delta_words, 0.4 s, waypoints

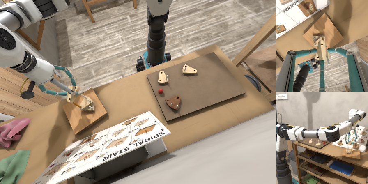R -334 458 239, 4 100 8, -81 -1 58, 41, tips 0 -26 198, 25 14 199, -22 13 199. Base. Camera 621, -9 90 43, 100 10 0

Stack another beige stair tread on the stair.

R left 4 down 5 near 5 tipaway 0 close 15t501516496i477485492m520489493 B500500500
